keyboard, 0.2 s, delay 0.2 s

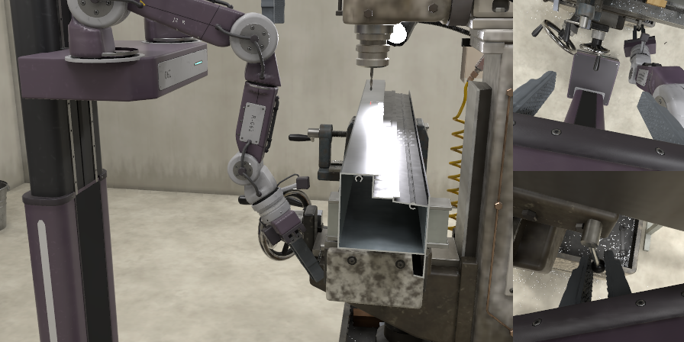R 118 546 1160, 54 83 -12, 19 -26 -95, 18. L 35 48 1328, 0 100 0, -21 0 -98, 110. Camera 1326, 0 27 96, 100 1 0

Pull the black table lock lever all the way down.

R> s1 x4 L> w1
